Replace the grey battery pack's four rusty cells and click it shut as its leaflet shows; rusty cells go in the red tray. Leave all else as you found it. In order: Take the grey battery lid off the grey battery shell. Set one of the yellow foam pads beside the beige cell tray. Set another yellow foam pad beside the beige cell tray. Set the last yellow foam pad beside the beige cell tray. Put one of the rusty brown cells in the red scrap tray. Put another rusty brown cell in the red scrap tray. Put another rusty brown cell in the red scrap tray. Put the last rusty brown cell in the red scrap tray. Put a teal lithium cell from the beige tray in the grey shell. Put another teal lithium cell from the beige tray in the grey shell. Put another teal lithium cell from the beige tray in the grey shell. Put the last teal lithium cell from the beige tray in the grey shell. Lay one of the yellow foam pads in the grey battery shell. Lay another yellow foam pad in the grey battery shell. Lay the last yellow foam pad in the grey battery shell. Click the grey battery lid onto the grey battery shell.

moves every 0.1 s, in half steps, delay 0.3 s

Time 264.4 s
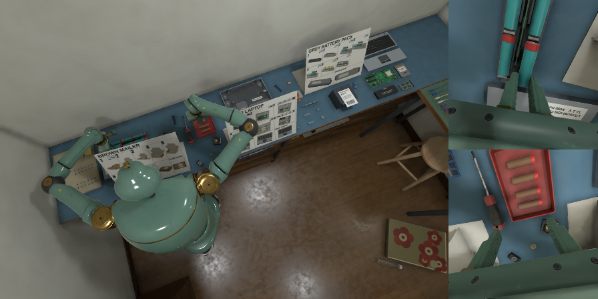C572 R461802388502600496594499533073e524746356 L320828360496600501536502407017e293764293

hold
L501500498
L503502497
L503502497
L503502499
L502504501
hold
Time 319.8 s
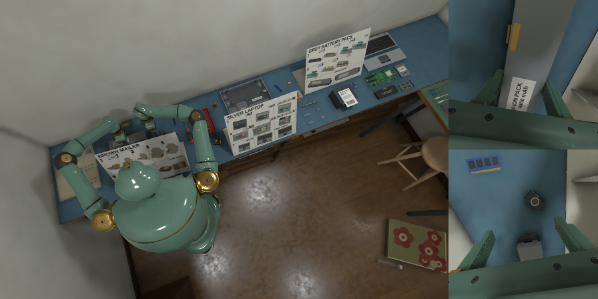C572 R390816384496600498533499406095e461757374 L342829372499600492535493406059e317743315

L501500498506500500500e487506490
L501502498506500500500e486510492
L499504497506498502500e488508493
L498506499506500502500e491508494
R500498500 L499508502506500502500e491510494
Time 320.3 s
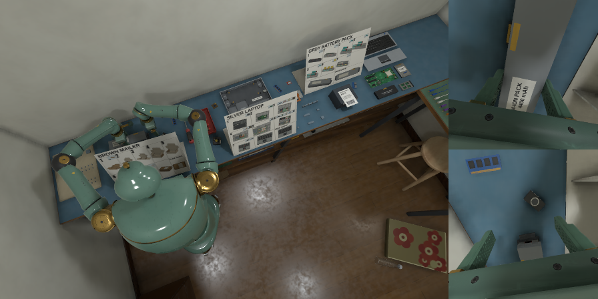C572 R390816384496600498533499406095e461756374 L341829372498600497535498406059e313745313

hold
hold
hold
hold
hold
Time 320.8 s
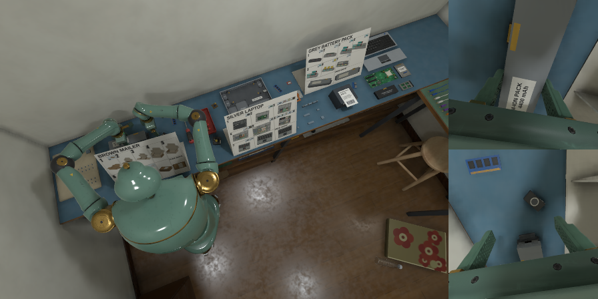C572 R390816384496600498533499406095e461756373 L341829372497600500535501406059e312746312

hold
hold
hold
hold
hold
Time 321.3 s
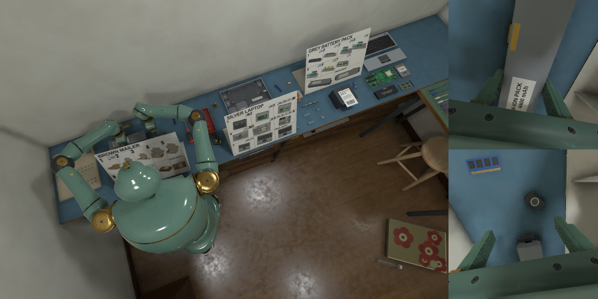C572 R391816384496600498533499406095e461756373 L341829372497600500535501406059e312746313

hold
hold
hold
hold
L499502502
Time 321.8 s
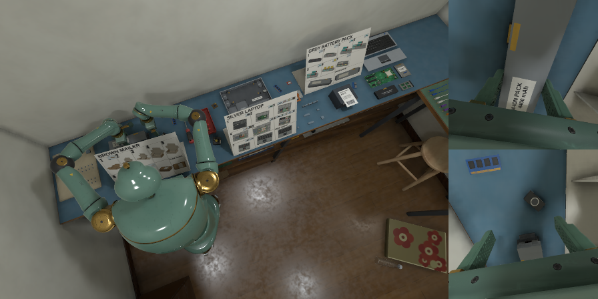C572 R391816384496600498533499406095e461756373 L341829372497600500535501406059e312746313

L499496502
L499490502
L500482500
L497472501
L491468505
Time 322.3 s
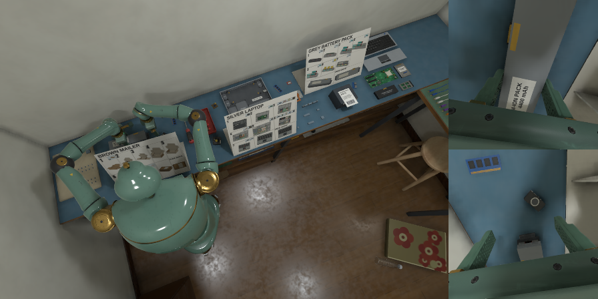C572 R390816384496600498533499406095e461756373 L341828372497600500535501406059e312746312

L485476511
L481484516
L477492519
L475496520e494524504
L473498519
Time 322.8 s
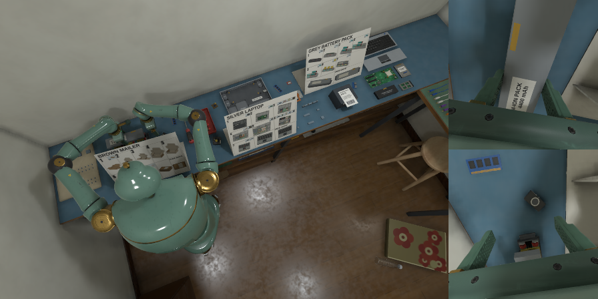C572 R390816384496600498533499406095e461756373 L338822375497600500535501406059e312744311

L470498521
L472496523
L474496522
L478496517
L485498511
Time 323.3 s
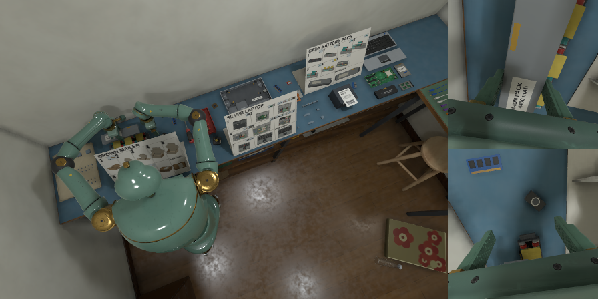C572 R390816384496600498533499406095e461757374 L331821380497600500535501406059e312749313

hold
L498498499
hold
L500498500
hold
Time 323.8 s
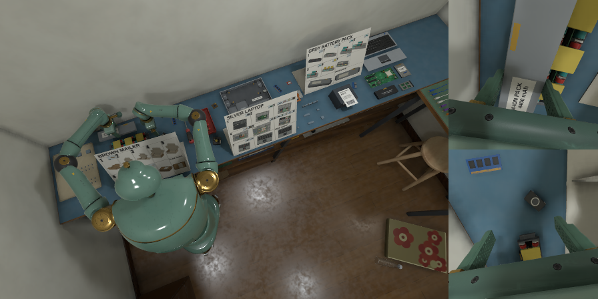C572 R390816384496600498533499406095e461757374 L327821384497600500535502406059e313750314

L503498499
L507500492502500501500
L515500484
L525500475504500500500
L531500471506500502500
L534502468506500502500
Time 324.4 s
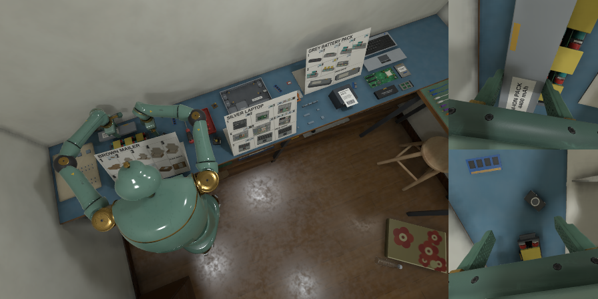C572 R390816384496600498533499406095e461757374 L329821382496600502535503407059e312749313

L534502468506500502500
L533500470506500502500e494482487
L532498472506500502500e498478488
L529500475506500502500
L521502480
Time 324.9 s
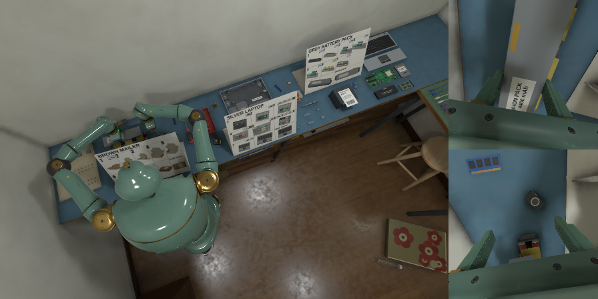C572 R390816384496600498533499406095e461756374 L337822375494600508535509407059e308745309

L511500489
hold
hold
hold
hold
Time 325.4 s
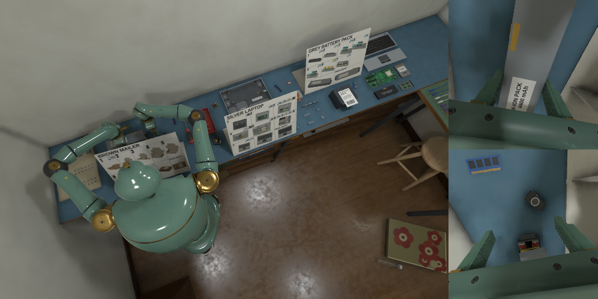C572 R390816384496600498533499406095e461756374 L342822370493599510535512407059e308743307

Le512476503
Le526454504
Le536448508
Le538450506
Le540454507
Le533464504
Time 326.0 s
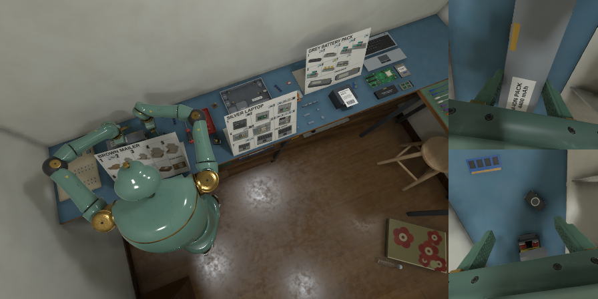C572 R391816384496600498533499406095e461756373 L342822370493599510535512407059e313735309

hold
hold
hold
hold
L503506499
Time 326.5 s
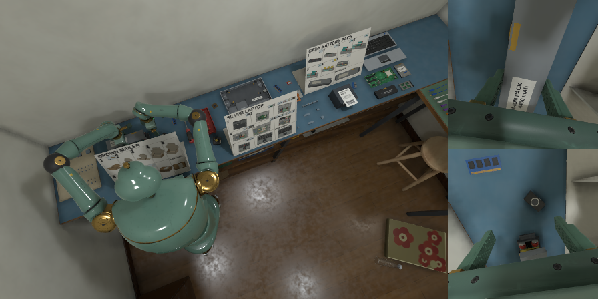C572 R390816384496600498533499406095e461756374 L342822370493599510535512407059e319728310

L503514499e492514503
L501518498e488520504
L500518500e490518503
hold
hold
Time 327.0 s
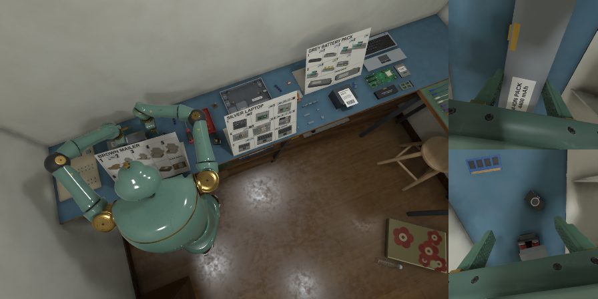C572 R390816384496600498533499406095e461756374 L342825370493599510535512407059e318731310

hold
hold
L501506498
L499510497e489514500
L499508497e486518499
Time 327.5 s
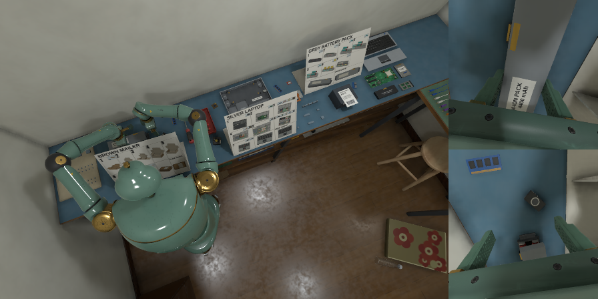C572 R390816384496600498533499406095e461757374 L342826370493599510535512407059e318732311

L499508497503502499500e489516500
Le492510499
L502500501500500500500
hold
Le489510496
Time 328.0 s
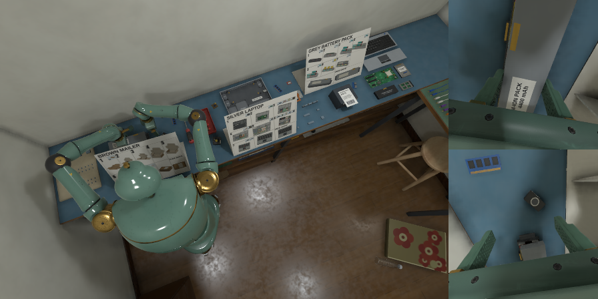C572 R390816384496600498533499406095e461756374 L342828370493599511534513407059e315735311

L499500502
Le490514498
L499500502
L497500503e490514498
L499500504e490518498
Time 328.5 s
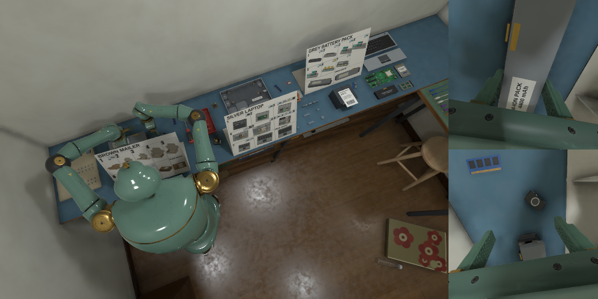C572 R390816384496600498533499406095e461756373 L342828371493599511535512407059e314738311

L499500504e492514499
Le492514499
L500500500
hold
hold
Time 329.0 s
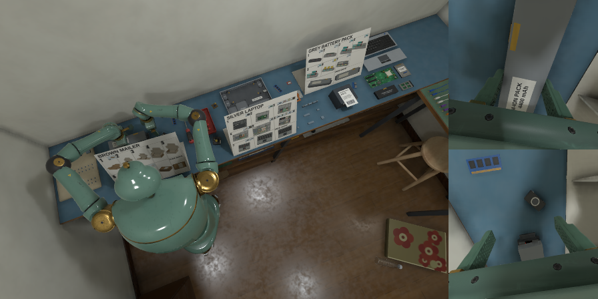C572 R390816384496600498533499406095e461757374 L341829372493599511535512407059e312741310

hold
hold
L502498501e494510498
L501498503e492516499
Le494514500
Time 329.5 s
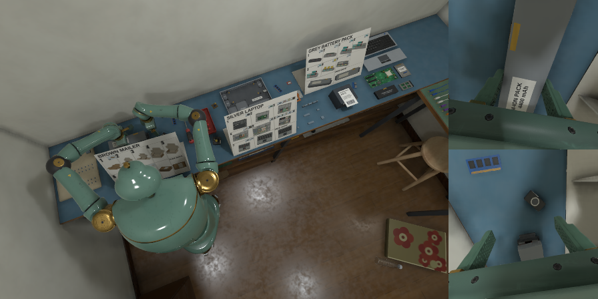C572 R390816384496600498533499406095e461757374 L341829372493599511535512407059e311742310

L499502502
L501498503
hold
L501500498499500497500
L501500498496500499500
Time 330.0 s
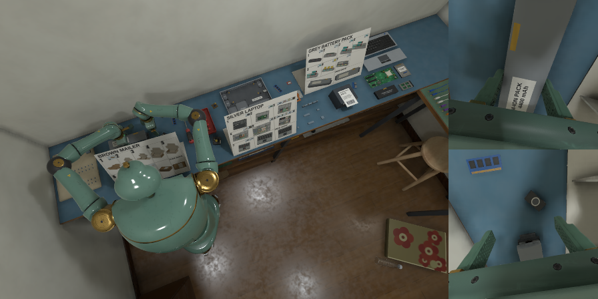C572 R390816384496600498533499406095e461756374 L341829373493599510535512407059e310744310

L501500498494500498500
L501502498494500498500
L500502500494500498500
L500502500495500496500
L501504498495500496500
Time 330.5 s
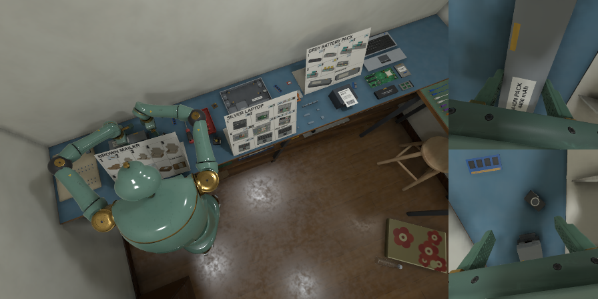C572 R390816384496600498533499406095e461756374 L341829373494600507535509407059e311745311

L501506498494500498500
L501506498494500498500
L501506498495500496500
hold
L501508496
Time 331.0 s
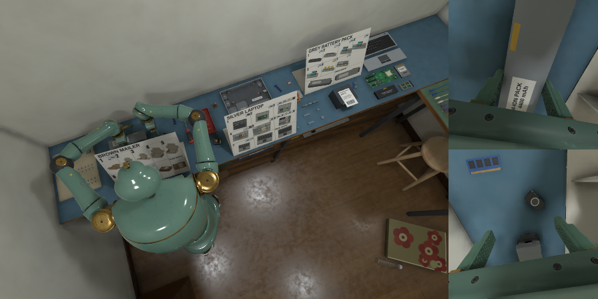C572 R390816384496600498533499406095e461756374 L341829373496600502535504406059e312746312

hold
hold
hold
hold
L501508496496500499500
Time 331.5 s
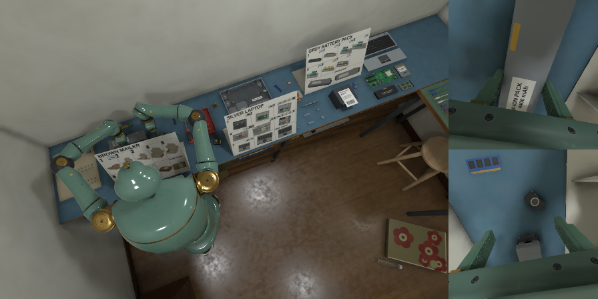C572 R390816384496600498533499406095e461756374 L341829373497600502535503406059e312746312

hold
hold
hold
hold
hold
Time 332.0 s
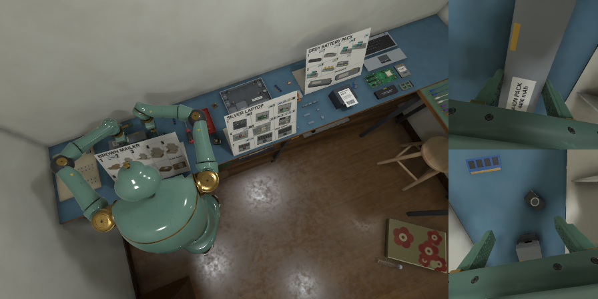C572 R390816384496600498533499406095e461756374 L341829373497600501535502406059e312747312

hold
hold
L501502496
L501498496
L501492498
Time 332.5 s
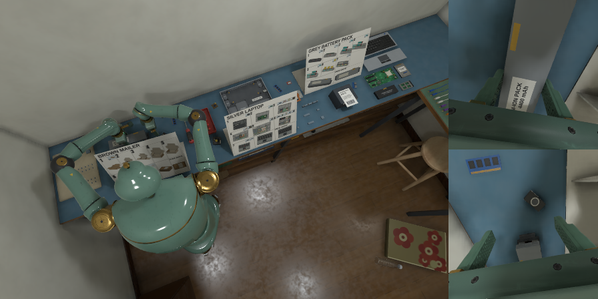C572 R390816384496600498533499406095e461756374 L341829373497600501535502406059e312747312

L500484500
L495474502
L489468506
L482470512
L479478515500498500500
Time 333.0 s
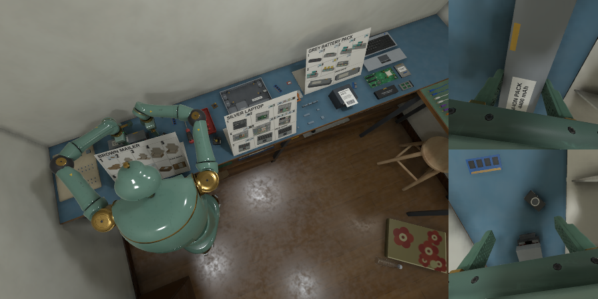C572 R390816384496600498533499406095e461756374 L340825373497600500535501406059e311745312

L474486518
L473492519
L473494519
L472492521
L473490524
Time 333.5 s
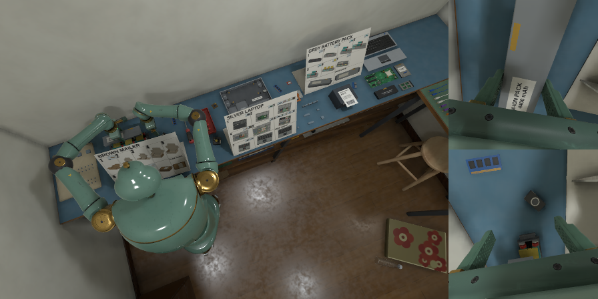C572 R390816384496600498533499406095e461756374 L334820378497600500536501407059e312745312

L475490520e500520506
L479492515
L485494511
L495496507
hold
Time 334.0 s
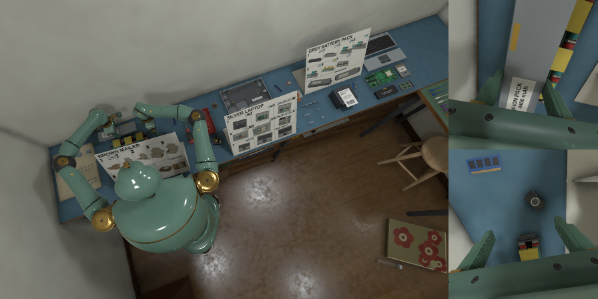C572 R390816384496600498533499406095e461757374 L327819384497600500535501407059e312749314

hold
hold
L495498485500494500500
L488498470500488500500
L483500457500482500500
L482504448499476502500
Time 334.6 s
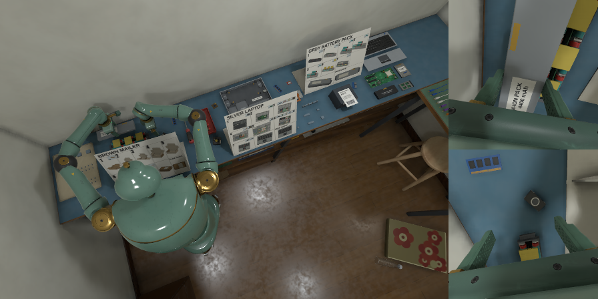C572 R390816384496600498533499406095e461756374 L326818384497600500537501407059e312749313

L484504448499474502500
L483504455497474501500
L482502463498472499500
L481498471500470500500e479504472
L482498476500468500500
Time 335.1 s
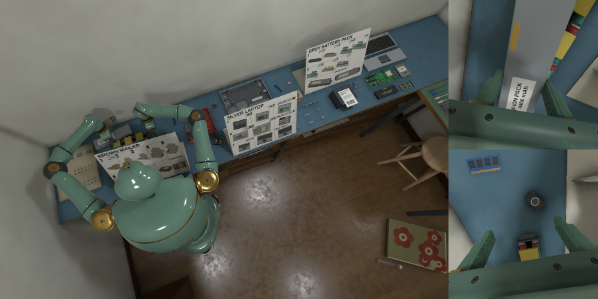C572 R390816384496600498533499406095e461756374 L321819372496600500555502416059e303746303

L481500477500468500500
L481502484499470502500
L479504488497470501500
L483504489498468499500
L485502488500468500500e488512487
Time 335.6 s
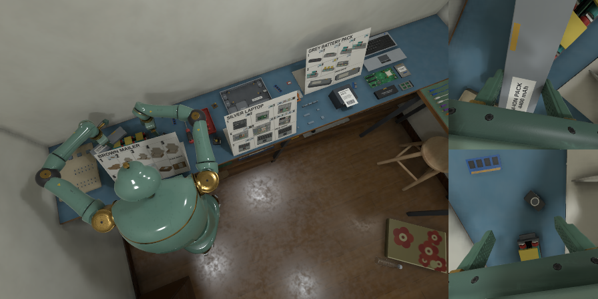C572 R390816384496600498533499406095e461756373 L316820364496600499577502436059e299745297

L485504488502468501500
L485506490500468500500
L486500492500470500500
L487500490500470500500
L485502490500468500500e490514487
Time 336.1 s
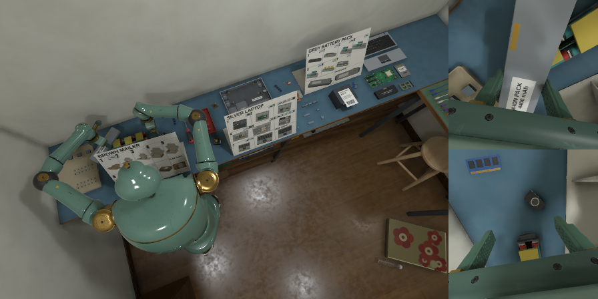C572 R390816384496600498533499406095e461757374 L311821360497600497593502463059e296747294

L483502489500468500500e489514485
L482504486500468500500e492502486
L484506485500468500500
L489506483500470500500e491504484
L495508479500470500500e488512480
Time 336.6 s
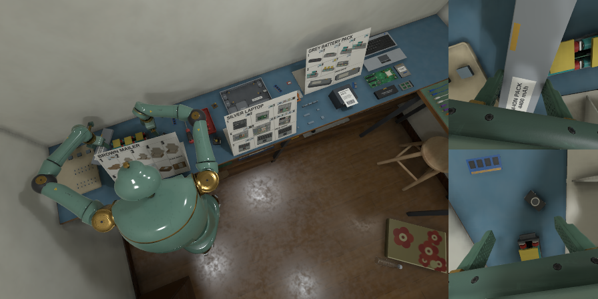C572 R390816384496600498533499406095e461756374 L307822357498600496600502492059e294748291

L502512473502470501500e487512478
L506516468502470501500
L513522460502470501500
L516530453503474499500e484520464
L512528464501484498500e486526471
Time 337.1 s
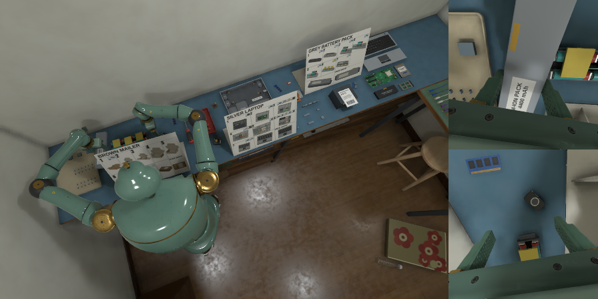C572 R390816384496600498533499406095e461757374 L306826350499600497597502525059e291750285

L506524479
L503518493
L501508498
L501506498
L501506498
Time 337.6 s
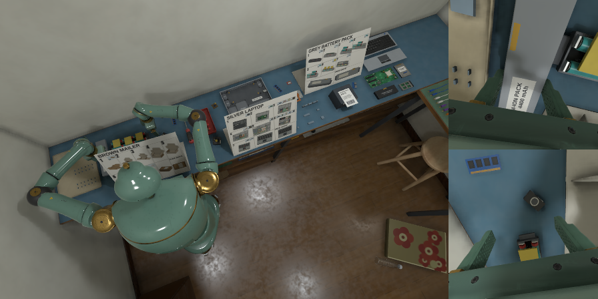C572 R390816384496600498533499406095e461756374 L309833342500600497593501538059e288754279

hold
hold
L501498498502500501500
hold
hold
